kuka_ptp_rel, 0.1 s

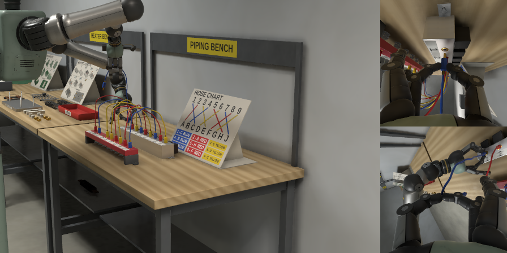R joints 110 37 -101 118 -44 -3 -64, 542 32 369, 34 58 -74, -38 -63 -67, 0, tips 0 -11 129, 23 77 145, 0 4 130, -23 78 145. L joints 78 24 -103 66 -48 32 -55, 593 19 106, -15 -63 -76, 97 -23 1, 6, tips 0 13 143, 23 -79 145, 0 -11 145, -23 -78 145. Torso joints 874. Base. Camera -721 -2182 608, 60 77 -21, 79 -61 0

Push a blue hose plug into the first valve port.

L: GRIP(0.0)
